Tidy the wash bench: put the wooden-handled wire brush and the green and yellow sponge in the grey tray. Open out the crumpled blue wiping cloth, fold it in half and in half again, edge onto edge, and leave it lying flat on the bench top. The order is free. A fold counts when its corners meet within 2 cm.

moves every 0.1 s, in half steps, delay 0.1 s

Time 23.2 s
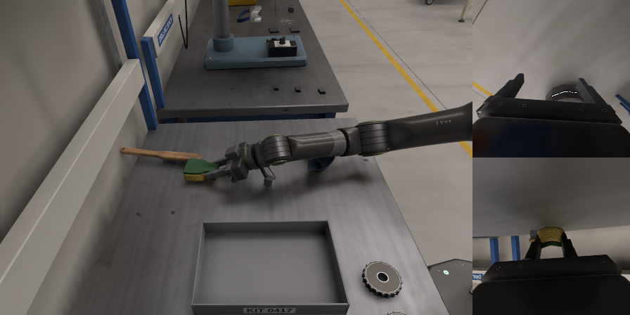C540 R472652416414547520478500403036e589636426 L647715222500600500432500573110e704663268

R515450444498490488500
R521444429499488485500
R525442420498488483500
R526444418496488484500
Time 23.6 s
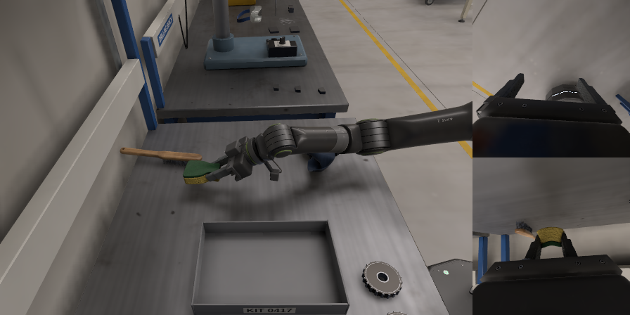C540 R475642403418556512485501401036e587632422 L647715222500600500432500573110e704663268

R527450415497488486500
R526460410500490487500
R527470408500494487500
R525480404499496489500
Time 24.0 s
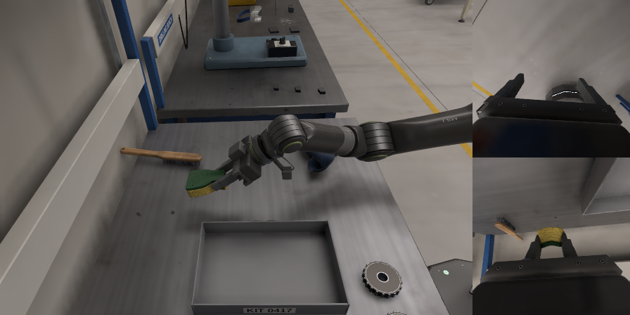C540 R480632384424565505493500400036e583626411 L647715223500600500432500573110e704663268

R525488404498496492500
R527492403498498492500
R528496405501498493500
R527502403501498493500
